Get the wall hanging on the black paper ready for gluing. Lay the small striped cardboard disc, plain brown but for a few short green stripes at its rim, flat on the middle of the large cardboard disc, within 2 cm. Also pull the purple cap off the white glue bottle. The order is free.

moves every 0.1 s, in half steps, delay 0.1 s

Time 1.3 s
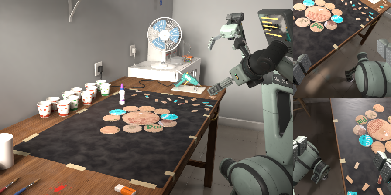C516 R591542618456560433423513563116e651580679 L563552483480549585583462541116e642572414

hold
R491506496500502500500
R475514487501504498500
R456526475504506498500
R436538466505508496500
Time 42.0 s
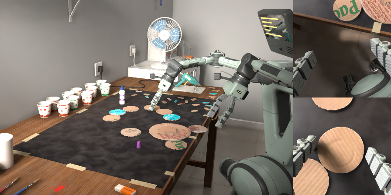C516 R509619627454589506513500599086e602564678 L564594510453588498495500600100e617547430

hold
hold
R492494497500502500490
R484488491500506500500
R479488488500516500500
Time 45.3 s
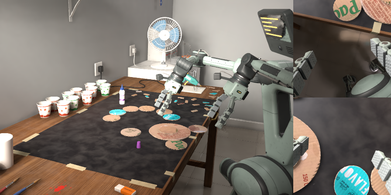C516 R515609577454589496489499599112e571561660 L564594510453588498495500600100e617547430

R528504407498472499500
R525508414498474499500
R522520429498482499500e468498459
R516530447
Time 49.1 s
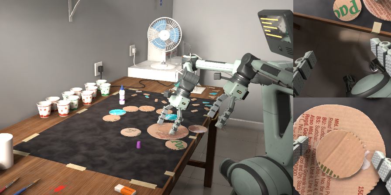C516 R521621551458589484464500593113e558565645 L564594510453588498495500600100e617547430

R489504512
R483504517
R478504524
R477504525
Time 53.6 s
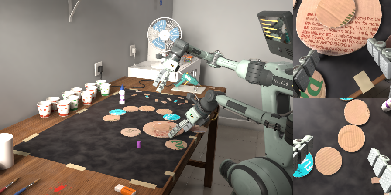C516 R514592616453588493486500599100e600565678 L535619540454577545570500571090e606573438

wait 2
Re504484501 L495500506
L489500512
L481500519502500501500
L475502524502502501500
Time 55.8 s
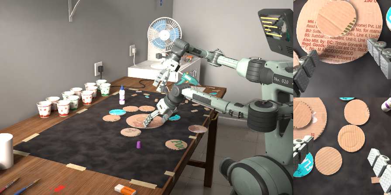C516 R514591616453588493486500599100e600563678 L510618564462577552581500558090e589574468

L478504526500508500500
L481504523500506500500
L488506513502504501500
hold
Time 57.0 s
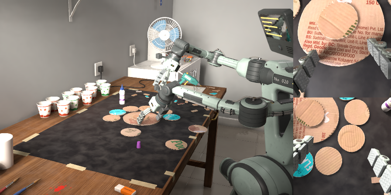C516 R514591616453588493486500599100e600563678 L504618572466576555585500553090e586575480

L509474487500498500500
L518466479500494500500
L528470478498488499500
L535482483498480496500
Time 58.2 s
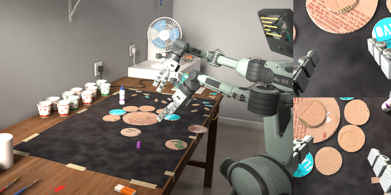C516 R514592616453588493486500599100e600563678 L524610565450581532551497586095e589561467

L544500490497468493500e497480515
L544498490496468495500
L544496490497466493500
L544498490497466493500
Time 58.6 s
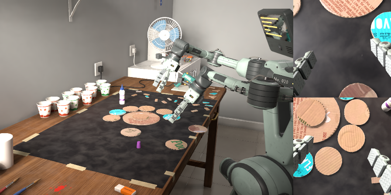C516 R514592616453588493486500599100e600563678 L533610562447583517527497596100e588556470

L544498490496466492500
L546500491496466492500
L546500491497468493500
L541502491496468495500
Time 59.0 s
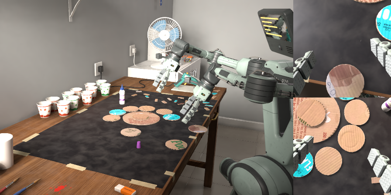C516 R514592616453588493486500599100e600563678 L543609560449586502501498600100e587553475

L539508491496470495500
L540518489498478496500
L541526491500488497500
L533528492
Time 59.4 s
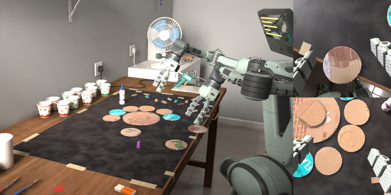C516 R514592616453588493486500599100e600563678 L553611558452587490480500598100e586553479

L522526494
L514516495
L506506499
hold
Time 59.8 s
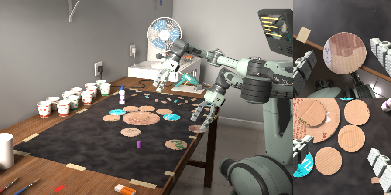C516 R514592616453588493486500599100e600563678 L558616556453588489478500598100e586555478

hold
hold
L500504500501500498500
L500510503
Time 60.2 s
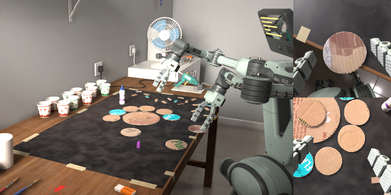C516 R514592616453588493486500599100e600563678 L558617556453588489478500598100e586555478

L500512503
L500510503
L502510501
L500512500
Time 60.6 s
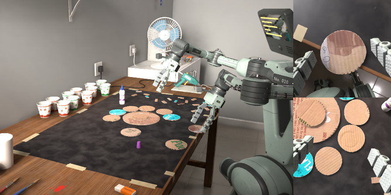C516 R514592616453588493486500599100e600563678 L558619557454588490478500598100e586557478

L500512500
L500510500
L501512498
L501500498
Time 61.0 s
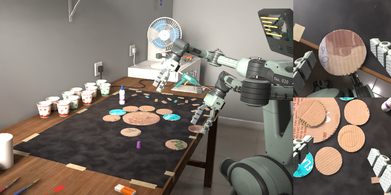C516 R514591616453588493486500599100e600563678 L558620557453588490478499598101e586558478

L501498498
hold
hold
hold
hold
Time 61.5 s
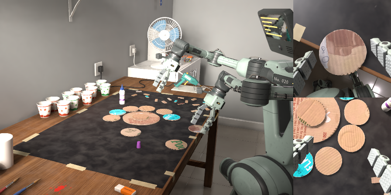C516 R514592616453588493486500599100e600563678 L558620557454588490478500598100e586558478

L501496498498500499500
L501492498498500499478
hold
L499498502
hold
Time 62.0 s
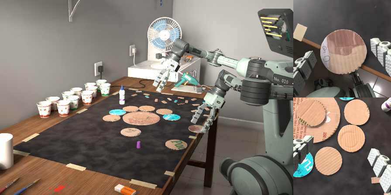C516 R514592616453588493486500599100e600563678 L558619557454588489478500598100e586557479

hold
hold
hold
hold
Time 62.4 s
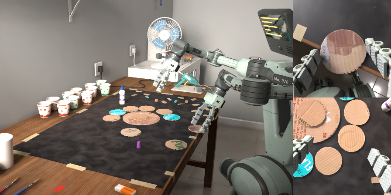C516 R514592616453588493486500599100e600563678 L558619557454588490478500598084e586557479

L490500503500506500492
L481500506500514500500
L469498512500522500500
L461496516500528500500
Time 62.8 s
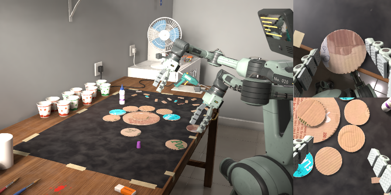C516 R514592616453588493486500599100e600563678 L556619558454588493485500599084e586557478

L465496514500532500500
L473496513502534501500
L477496511502534501500
L477498511502534501500
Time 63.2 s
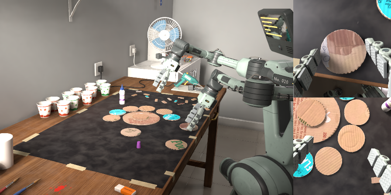C516 R514592616453588493486500599100e600563678 L548618561453588504510500600084e587557475

L477498511500534500500
L479498509500534500500
L479498509500534500500
L477498511502534501500
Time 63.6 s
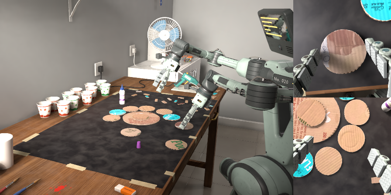C516 R514592616453588493486500599100e600563678 L544618563456588516535501594084e588558471

L477498511502532501500
L477498511500532500500
L477498511500534500500
L479498509500534500500
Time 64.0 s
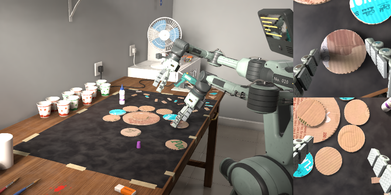C516 R514592616453588493486500599100e600563678 L538617566462588527558500582084e589560469

L479498509500534500500
L479498509502534501500
L479498509502534501500
L479498509500532500500
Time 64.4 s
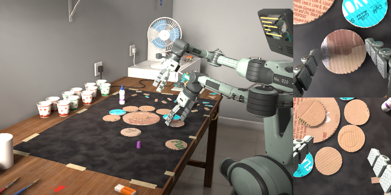C516 R514592616453588493486500599100e600563678 L534617568470588536577500564084e588563468

L479498512500532500500
L480498510502532501500
L485502507502526501500
L489504505499518502500
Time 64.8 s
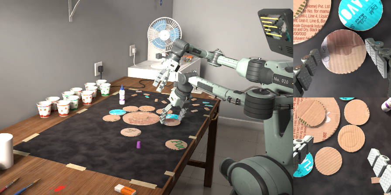C516 R514592616453588493486500599100e600563678 L529617570480588543590499543084e588566472

L491510506499510502500
L490514503
L493510500
L497504500
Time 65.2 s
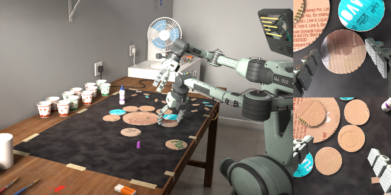C516 R514592616453588493486500599100e600563678 L527619571482588544593500537084e587568474

hold
hold
L500500500498500499514
L500500500498500499511
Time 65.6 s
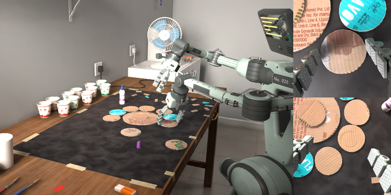C516 R514592616453588493486500599100e600563678 L527619571482588544593500537084e587568474

hold
hold
hold
hold
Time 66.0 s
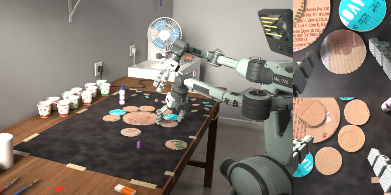C516 R514592616453588493486500599100e600563678 L527619571482588543593500537095e587568475

L500498500
L502480497
L504462491
L517456470502492501500
R501500496 L528460448502482501500
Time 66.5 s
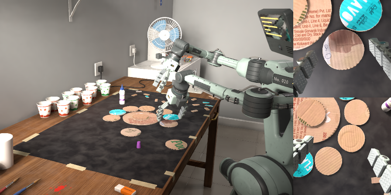C516 R514592616453588493486500599100e600563678 L528613569482588543592500538095e587566474

R504502478 L538464427500476500500
R508506459500502500500 L547468415500472500500
R512512432500504500500 L550472410501470498500
R513514413500506500500 L549474409501470498500e552472414
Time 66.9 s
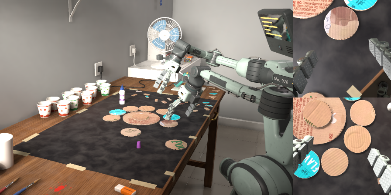C516 R515593610453588494488500599100e598562677 L537606553472588539583501555095e593560457

R514516402500506500500 L549474409500470497500e555468424
R518516397500506500500 L550472408498470499500
R516516396500506500500 L551474409498470499500
R516514396500506500500e415488433 L549472409501470498500
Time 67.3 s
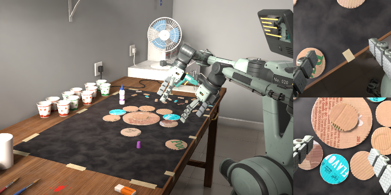C516 R518596588453588496492500600100e582562668 L548600533464587533568501573095e606554439

R518516397500506500500e416490424 L549474409501470498500
R517516399500506500500e421492418 L550474408498470499500
R517518399498506499500 L550472408498470499500
R516516396498506499500 L549472409501470498500
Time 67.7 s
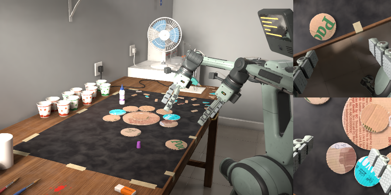C516 R522600565452588499498500600100e563560652 L559594513457587524550501587095e622550425

R516518396500504500500 L551474409501470498500
R515516397500504500500 L551474409498470499500
R517516399500506500500e456498394 L550472408498470499500
R518518400499506502500e466498391 L549472409498470499500
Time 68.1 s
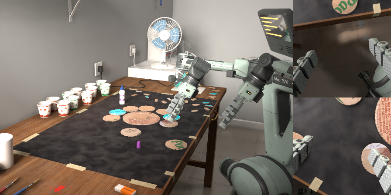C516 R526603542453588501502500600100e549560629 L570587493452587514529500596095e642549415

R516522410499504502500e476506404 L546474412500470500500
R512530425497502500500e485512425 L545476421500472500500
R510536438 L533482440500480497500
R509538447 L521488461500486497500
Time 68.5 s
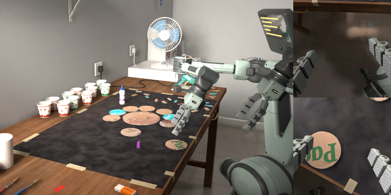C516 R529609524453588503506500600100e543561607 L580582475450586505509500600095e662550410

R505534459 L510494480
R504528474500500500500
R502514487
R501504496
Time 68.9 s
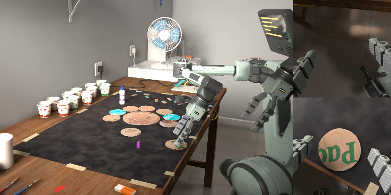C516 R530616516453588503506499600100e543565598 L582581472450587502505500600095e667551410

hold
hold
hold
R500504500
R499508502498500499500
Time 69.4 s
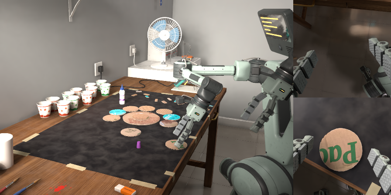C516 R530616516453588503506500600100e542565597 L582581472451587502505500600095e667551410

R499512502
R499512502
R500510500
R500510500
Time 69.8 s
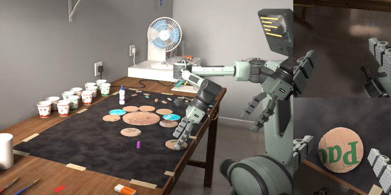C516 R530618516453588502506500600100e543566598 L582581472451587502505500600095e667551410

R500512500
R500512500
R500510500
R500514500
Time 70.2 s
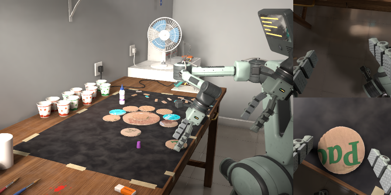C516 R530620516453588503506500600101e543567598 L582581472451587502505500600095e667551410

R500500500
R500500500498500499497
hold
hold
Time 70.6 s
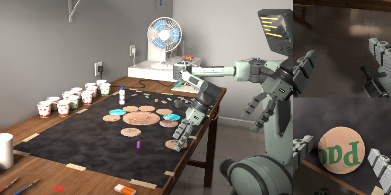C516 R530620516453588502506500600101e543567598 L582581472451587502505500600095e667551410

R500502500500500500500
hold
R500502500500500500478
hold
